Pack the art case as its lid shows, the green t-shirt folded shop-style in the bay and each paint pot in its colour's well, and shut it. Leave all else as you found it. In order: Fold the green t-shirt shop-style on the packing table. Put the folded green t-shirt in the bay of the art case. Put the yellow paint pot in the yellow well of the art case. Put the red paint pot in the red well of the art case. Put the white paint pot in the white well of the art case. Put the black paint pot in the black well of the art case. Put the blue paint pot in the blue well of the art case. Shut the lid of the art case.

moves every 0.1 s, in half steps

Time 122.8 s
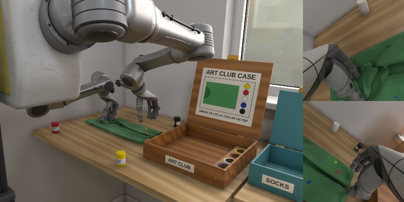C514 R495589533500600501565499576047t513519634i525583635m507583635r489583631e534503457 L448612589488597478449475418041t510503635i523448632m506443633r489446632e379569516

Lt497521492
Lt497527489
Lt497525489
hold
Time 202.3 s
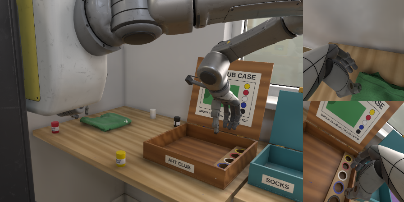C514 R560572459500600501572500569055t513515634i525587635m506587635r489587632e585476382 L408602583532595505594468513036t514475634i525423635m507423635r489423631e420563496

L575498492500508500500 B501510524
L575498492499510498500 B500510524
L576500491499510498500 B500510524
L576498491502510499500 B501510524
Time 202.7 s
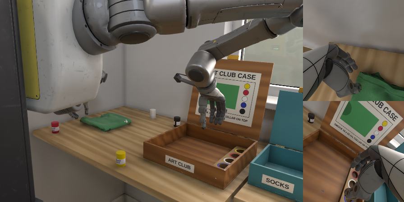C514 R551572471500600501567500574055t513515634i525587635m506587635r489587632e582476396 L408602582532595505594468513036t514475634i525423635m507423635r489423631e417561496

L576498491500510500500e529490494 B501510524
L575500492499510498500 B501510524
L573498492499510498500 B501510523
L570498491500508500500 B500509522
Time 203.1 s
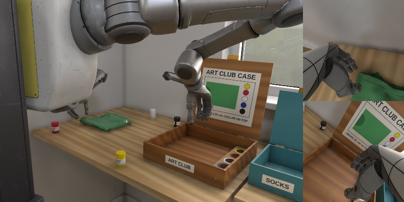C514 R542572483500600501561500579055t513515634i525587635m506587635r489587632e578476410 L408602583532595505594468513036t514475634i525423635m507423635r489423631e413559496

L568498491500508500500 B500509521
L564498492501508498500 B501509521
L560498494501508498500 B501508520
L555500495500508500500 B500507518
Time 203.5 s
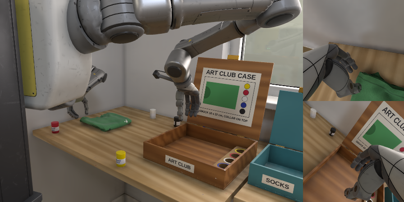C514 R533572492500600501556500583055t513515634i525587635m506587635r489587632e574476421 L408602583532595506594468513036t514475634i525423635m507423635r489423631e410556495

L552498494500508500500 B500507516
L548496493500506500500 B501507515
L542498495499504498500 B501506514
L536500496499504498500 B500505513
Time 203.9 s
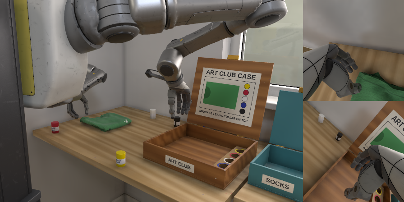C514 R525572498500600501552500585055t513515634i525587635m506587635r489587632e570476430 L408602583531595505594468514036t514475634i525423635m507423635r489423631e408554496

L532498495500504500500 B500504511
L526496495502504499500 B501504508
L520498497 B501503506
L512500497500502500500 B500502505
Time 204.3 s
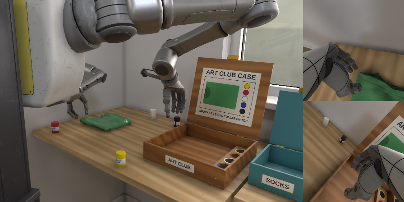C514 R521572502500600501550500587055t513515634i525587635m506587635r489587632e568476434 L408602583532595506594468513036t514475634i525423635m507423635r489423631e406553495

L508498498 B500501503
hold
hold
R497498503500498500500t500501500 L499496498500502500500m500501500
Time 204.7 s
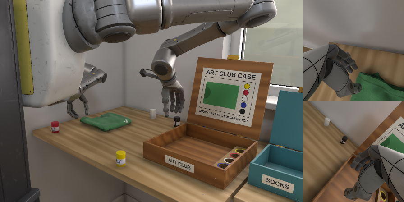C514 R521572502499600501549500587055t513515634i525587635m506587635r489587632e567476435 L408602583531595506594468513036t514475634i525423635m507423635r489423631e406552495

R493498519504490499500t501504500i500496500m500496500r500496500 L507480494500508506500r500503500e499498502
R491498536506482500500t501508500i500493500m500493500r500492500 L517464487499516513500t500495500i500503500m500502500e496502501
R490498544508480500500t502510500i500490500m500490500r500490500 L520460484500520515500t500499500i500501500r500501500e494504500
R488500545508480500500t500502500i500497500m500497500r500495500 L522464483500522515500r500501500e494502502
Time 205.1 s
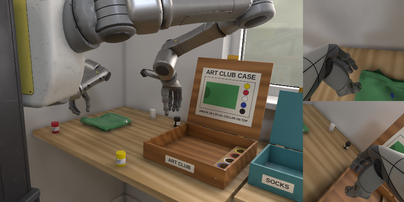C514 R519572509499600504540497592042t514522634i525580635m506580635r489580632e567476437 L411596581524597503597476504031t515473634i525425635m507425635r489425631e405553495

R486502546508478500500t500504500i500498500m500499500r500495500 L524474483500522515500t500497499i500503499m500502499e492506500
R486502546508478500500t500499500i500499500m500499500r500498500 L524488481501522512500t500500501i500501500m500501500e488512495
R486502546509478502500t501504500i500495500m500495500r500497500 L523496479505522511500t500499500e487518489
R485502544509478502500t501504500m500495500 L523496479509522510500t500496500i499502500m500502500e484520486
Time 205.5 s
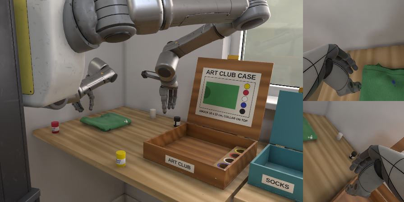C514 R517573520498600509524492597037t514524634i525577635m506577635r489576632e565477442 L417592577514599502598487487030t515473634i525426635m507426635r489426631e403557492

R484504540508478500500i500499500m500499500 L525498477509520510500t500499500i500501500m499500500e482522486
R482504540508478500500t501508498i500497499m500499499 L525498477509520510500e480520489
R481502543509478502500t500501500i501500500m500499500 L525500477509522510500m500499500e478518489
R479502543509478502500t500503500i500497500m500498500 L524500475509522510500i500499500e479518491
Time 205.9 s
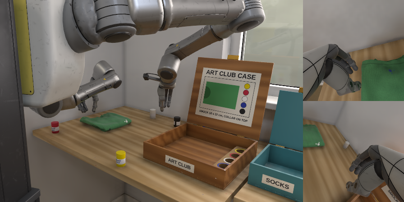C514 R514574530496599514507486599027t515531633i525573635m506575635r489575632e564479446 L423592573506600508595497470028t515471634i525427635m506426635r489426631e398562489

R478502541510480499500t500505499i500496500m500497500 L526500474509522510500t500501500e478516494
R478504539510480499500t500498500i499500500m500499500 L526500474509520510500e477512498
R477504537509478502500i500502500 L526498474509520510500e477508500
R475506536507478502500t499495501m500501500 L526500474509522510500e478508502
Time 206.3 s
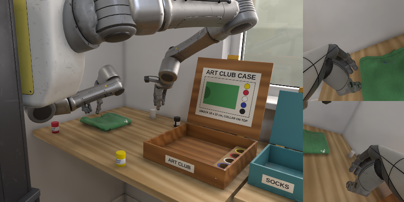C514 R509576539493598519491480598026t515530634i524573635m506573635r489575632e561480452 L429592568499599515589508456030t515472634i525426635m507426635r489426631e393565487

R473508537509480504500 L526500474509522510500e480506503
R470512540510480506500 L525498477509520510500e483504505
R467514538508480506500 L526498474509522510500e485502506
R469516538507480504500e479524537 L526498474509522510500e488504501
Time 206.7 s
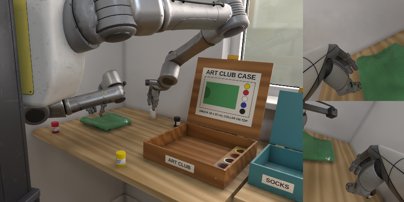C514 R503579548486596523477474594029t515528634i525574635m506573635r489575632e557483460 L436592563493597523580519443030t515472634i525426635m507426635r489426631e388567488

R467518538508478506500e476528540 L524500475509522510500
R467522538508478506500 L527500476509520510500
R467526538510480506500 L529504477511520509500
R467528538510480506500 L533508476514520506500
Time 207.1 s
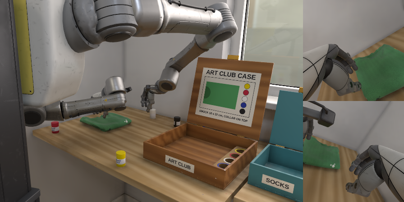C514 R496584557478594526463468587029t515528634i525574635m506573635r489575632e551488468 L442592558490594531568530433030t515472634i525426635m507426635r489426631e387568486

R467528538508480506500 L535510478516520506500
R465528539508480506500e447524556 L534514480516520506500
R465528537508480506500 L529522484516520504500e495504497
R465526537507480504500 L522530488514520504500
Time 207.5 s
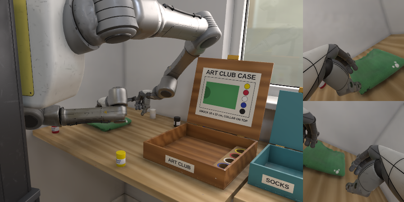C514 R488591566469591527452461578029t515528634i525574635m506573635r489575632e541493479 L451595555491589544556541428030t515472634i525426635m507426635r489426631e386570484

R464528533507480504500 L509538495511514503500
R462532529507482504500e440548539 L498546501506508500500
R466532528507486504500e439548536 L496530501502504499500
R464532527505490503500e435548535
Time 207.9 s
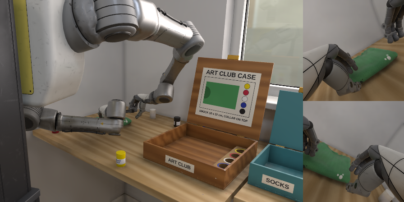C514 R481597574462589526443455569029t515528634i525574635m506573635r489575632e528502488 L452603555492586550549547426030t515472634i525426635m507426635r489426631e384571483

R463534525505490503500e429550530
R467532522505492503500
R478520512502496501500
L498498499
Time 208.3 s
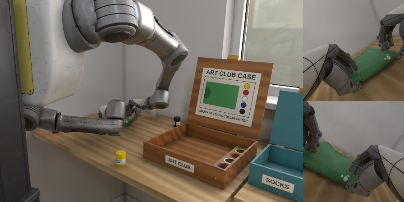C514 R474604578459587526440453564029t515528634i525574635m506573635r489575632e517511492 L452603555493587549549546426030t515472634i525426635m507426635r489426631e384571483

hold
hold
hold
hold
R498498499 L496498499
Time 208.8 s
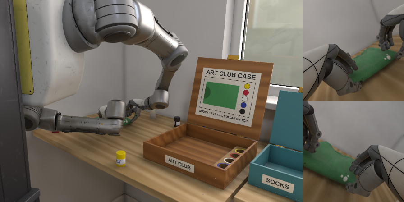C514 R474604578459587526440453564029t515528634i525574635m506573635r489575632e517511492 L452603555493587549549546426030t515472634i525426635m507426635r489426631e384571483

hold
hold
hold
R498506501 L497506503
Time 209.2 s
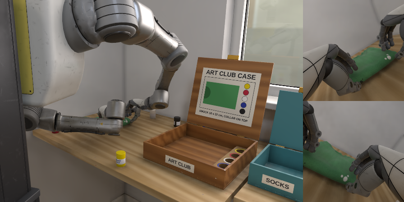C514 R474604579459587526440453564029t515528634i525574635m506573635r489575632e517511492 L452603555493587549549546426030t515472634i525426635m507426635r489426631e384571483

R497514503 L495514505
R495516504 L494516508
R493514504 L493512506
R489510505 L490510507
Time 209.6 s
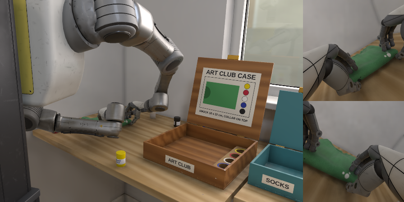C514 R473608580459587526440453564029t515528634i525574635m506573635r489575632e513515493 L451607557493587549549546426030t515472634i525426635m507426635r489426631e384571483

R487506506 L486508508
R490502503
hold
hold
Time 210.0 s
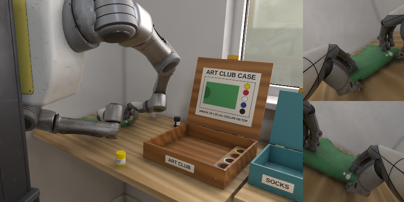C514 R472609581459587526440453564029t515528634i525574635m506573635r489575632e510517493 L449608558493587549549546426030t515472634i525426635m507426635r489426631e383572483

hold
hold
R498498499t500502500i500499500m500499500r500497500 L496500501t500498500i500501500m500502500r500501500
R496498501t501505500i500496500m500496500r500494500 L495500504t501495500i500504500m500505500r500505500
R492500500r500494500 L493500504
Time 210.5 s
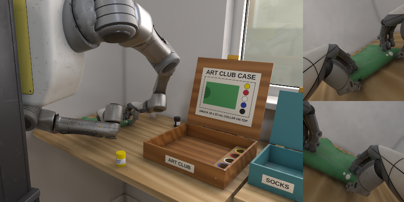C514 R472609581459587526440453564026t515530634i525572635m506572635r489572632e510517493 L449608558493587549549546426026t515471634i525427635m507428635r489427631e383572483

R492500500t501504500i500496500m500496500r500494500 L492500502t501496500i500504500m500505500r500505500
R494498502t501503500i500496500m500495500r500494500 L494500502t501496500i500504500m500505500r500505500
R494498502t501503500i500496500r500494500 L494500502i500504500m500505500r500505500
R492498500t501504500i500496500m500495500r500494499 L492500502t501496500i500504500m500505500r500505500
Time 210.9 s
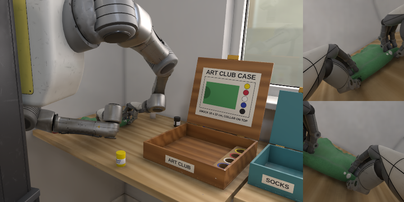C514 R471610582459587526440453564016t516534634i525567635m506567635r489564632e508518494 L448608559493587549549546426016t516466634i525433635m507434635r489434631e382572483

R492500500i500496500m500495500r500494499 L492502502t501496500i500504500m500505500r500505500
Rt501504500i500495500m500495500r500494500 Lt501496500i500505500m500505500r500505500
Rt501505500i500495500m500494500 Lt501496500i500505500m500506500r500505500
Rt501505500i500495500m500494499r500495500 Lt501495500i500505500m500507499r500505500
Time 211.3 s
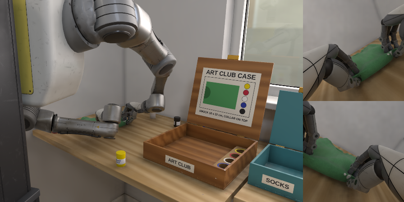C514 R470610583459587526440453564009t516537635i525563636m506562636r489557632e507519494 L447609560493587549549546426009t516463635i525438636m507438636r489440631e381572483

Rt501506500i500494500m500494499r500494500 Lt501494500i500506500m500507499r500505500
Rt501506499i500494499m500493499 Lt501493500i500506500m500508499r500505500
Rt501508499i500493499 Lt501497499i499507499m499503498r500505500
Rt501504499i499492499m500493499 Li499508499r500504500
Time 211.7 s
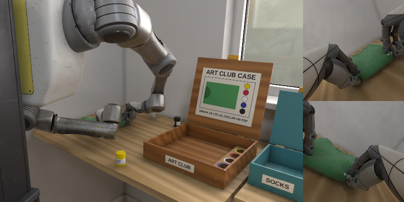C514 R470610583459587526440453564004t516538636i526559636m507558637r489552632e507519494 L447609559493587550549546426005t516462636i526441637m507441638r489446632e381572483

Rm500497499 Lt501491497i499505498m499507497
Rt501508498i499496498m499496498 Lt502485496i498506497
Rt502513497i498495498m499495498 Lt502481495i498507497m500509497
Rt502518495i498493497m499494497 Lt502481495
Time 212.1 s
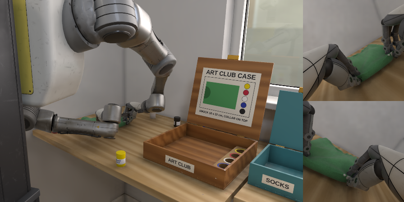C514 R470610583459587526440453564003t516538636i526557636m506558637r489551632e507519494 L447609560493587550549546426003t516463636i524446636m507442637r489447632e381572483

Rt502518495i498491497 Lt502482495
Rt502517495 Lt502482495
Rt502517495m500493497 Lt502482495
Rt502516495 Lt502482495
R498494499t502517495 L498496499t502482494
R498482499498498499500t502517495 L498486499498500499500t502481494
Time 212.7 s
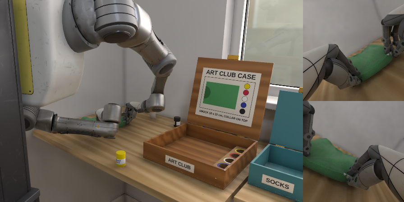C514 R470609583459588526440453564002t517539636i526557636m507558637r489551632e507519494 L447608559493587549549546426002t516462636i525446636m507442637r489447632e381572484

R498472499495496497500t502517495 L496474501498498499500t502481494
R496464499493496498500t502517495 L494466502495498497500t502481495
R492456502493496496500t502517495 L493458504495498495500t502481495e495492518
R489448505492494494500t502517495 L491450505493498496500t502481495
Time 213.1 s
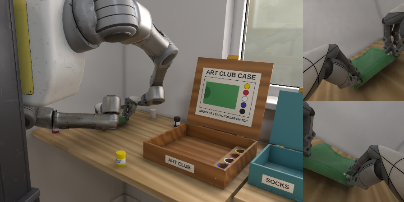C514 R469602583461590520437458565002t517539636i526557636m507558637r489551632e508510496 L446601560494589546552542425002t516462636i525446636m507443637r489448632e380571485

R487444506492492494500t502517495 L490444507491500496500t502481494i499506497m499508496
R487440506492492494500t502517495 L488444508493500496500t503481494
R487440506492494494500t502517495 L486444508493500496500t503481494m499509497
R485440506490494494500t502517495m499492497 L483444507493500496500t503481494
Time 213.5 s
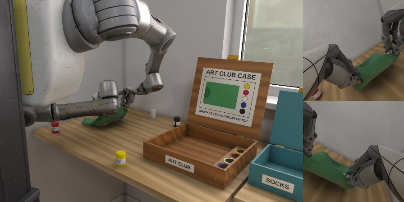C514 R467589585464592513432464564002t517539636i526557636m507558637r489551632e506498499 L444589562498592540553535422001t516463636i525446635m507443637r489448632e378570489

R483442507491494496500t502517495i497490497 L483442507493500496500t503480494e496486524
R482444509493494496500t502517494 L483444507493498498500t503480494i498506498e499482525
R482444509495494495500t502517494m500492496 L484444509493500498500t503479494e503482524
R481440507495496495500t502518494 L484442509493500498500t503479494e503482524
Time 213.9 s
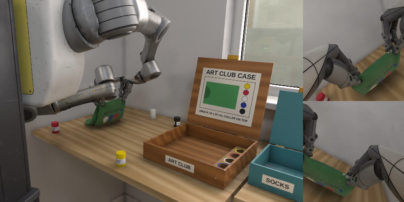C514 R463578587466594506428470563001t516538636i525556636m507557637r489551632e501488502 L440577564500594534553529421001t516462636i525445636m507444638r489448632e377567493

R487450504495496495500t502519495 L485450506494500500500t503480494
R494472502t502519495 L492470502t503480494i499508497
R498492499t502519495 Lt503480494
Rt502519494i498491497m499492497 Lt503480494
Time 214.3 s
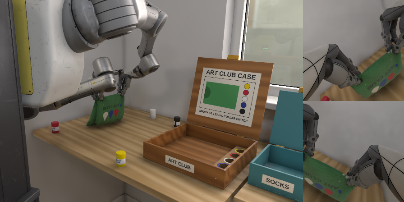C514 R462573588468595504427472562001t516539636i525556636m507557637r489551632e498483502 L439572565500595532554527420001t516462636i526445636m507444638r489448632e377565496

Rt502519494 Lt503480494
R499496496t502519494 Lt503480494
Rt503519494 L497498497t503480494
R498496494t503519494 L499498496t503480494
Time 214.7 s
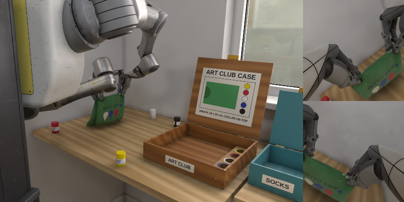C514 R462573588468595504427472562001t516538636i525556636m507557637r489551632e498483502 L439572565500595532554527420001t516462636i526445636m507444638r489448632e377565495

R498496494t503519494 L499498496t503480494
Rt503519494 Lt503480494
Rt503519494 Lt503480494
Rt503519494 Lt503480494
Rt503519494 Lt503480494
Rt503519494 Lt503480494
R498484499t503519494 L496484499t503480494
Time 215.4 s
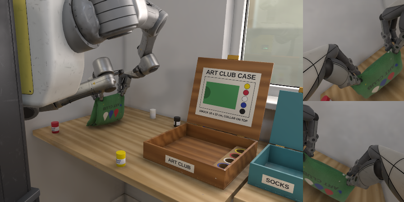C514 R462572588468595504427472562001t516538636i525556636m507556637r489551632e498483502 L439572564500595532554527420001t516462636i526445636m507444638r489448632e377565495

R492460500501500502500t503519494 L489458505502502499500t503480494
R488444501501502502500t503519494 L483440507502504501500t503480494
R487440499501504502500t503519494 L481438505502504501500t503480494
R489442497501504502500t503519494 L480442503502506501500t503480494e499490513
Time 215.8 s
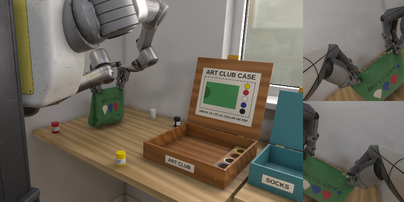C514 R460563589467594505428471563001t516538636i525556636m507556637r489551632e499474502 L436562566500594534552529419001t516462636i526445636m507444638r489448632e376562499

R491444496502506501500t503519494 L480448503502508501500t503480494e501496504
R492448494502506501500t503519494 L482452503502508501500t503480494e501496504
R493454490501506502500t503519494 L484454500502508501500t503480494e500496506
R494458487501508502500t503519494 L485458498502510501500t503480494e494494508
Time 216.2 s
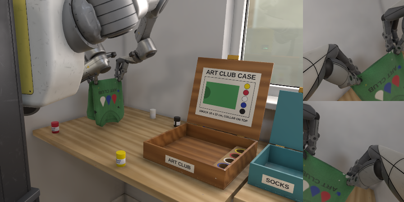C514 R459552588466594508431470566001t516538636i525556636m507556637r489551632e500464499 L433551567502594535546530417001t516462636i526445636m507444638r489448632e376562500

R494460485501510502500t503519494 L487464497502510501500t503480494
R495462481502512501500t503519494 L486466496502510501500t503480494
R495466476502512501500t503519494 L484466496504512501500t503480494
R497466476502514501500t503519494 L482466495504516501500t503480494
